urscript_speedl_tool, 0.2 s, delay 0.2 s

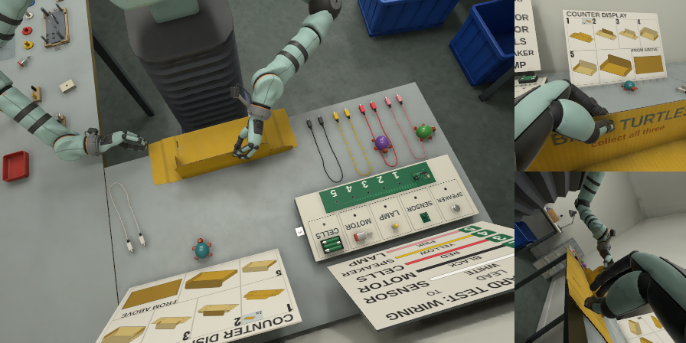R -405 822 375, 69 72 -7, 71 -67 20, 9, tips 13 28 104, 18 50 105, 4 50 105. L -102 769 324, -65 67 -35, -35 14 93, 0, tips 15 -34 103, 18 -42 105, 4 -42 105. Base. Camera 853, -5 94 33, 100 6 0

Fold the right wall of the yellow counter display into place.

speedl(in_tool([0.016, 0.018, 0.056, 0.00, 0.00, 0.00]), a=5) # right
rq_move(177) # right
set_thumb([0.000, 0.000, 0.000]) # right
set_index([0.000, 0.000, 0.000]) # right
set_middle([0.000, 0.000, 0.000]) # right
speedl(in_tool([0.000, 0.000, 0.000, 0.00, 0.00, 0.00]), a=5) # left
rq_move(255) # left
set_thumb([0.000, 0.000, 0.000]) # left
set_index([0.000, 0.000, 0.000]) # left
set_middle([0.000, 0.000, 0.000]) # left
set_base([0.000, 0.000, 0.00])
